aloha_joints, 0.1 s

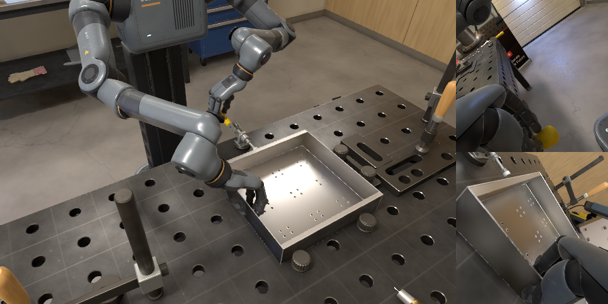R joints 60 25 -38 53 82 -64 -75, 737 -88 39, 31 1 -95, 0 100 1, 0, tips 16 40 123, 24 53 125, 6 54 124, -13 54 121. L joints 17 47 -34 136 72 -79 -22, 365 50 52, -9 0 -100, 0 100 0, 7, tips 16 -35 123, 24 -58 124, 6 -59 125, -14 -58 121. Torso joints 655. Camera 1157 -381 691, -64 37 -67, 50 87 0
[0.304, 0.814, -0.595, 2.381, 1.264, -1.380, -0.392, 0.07, 0.016, -0.035, 0.123, 0.024, -0.058, 0.124, 0.006, -0.059, 0.125, -0.014, -0.058, 0.121, 1.052, 0.443, -0.671, 0.921, 1.425, -1.123, -1.303, 0.00, 0.016, 0.040, 0.123, 0.024, 0.053, 0.125, 0.006, 0.054, 0.124, -0.013, 0.054, 0.121, 0.655]

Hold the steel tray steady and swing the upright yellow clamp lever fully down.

[0.299, 0.814, -0.601, 2.377, 1.259, -1.377, -0.397, 0.06, 0.017, -0.036, 0.123, 0.024, -0.058, 0.124, 0.006, -0.058, 0.124, -0.014, -0.059, 0.121, 1.052, 0.445, -0.671, 0.926, 1.422, -1.121, -1.298, 0.00, 0.023, 0.075, 0.104, 0.022, 0.030, 0.113, 0.006, 0.044, 0.119, -0.012, 0.047, 0.119, 0.655]
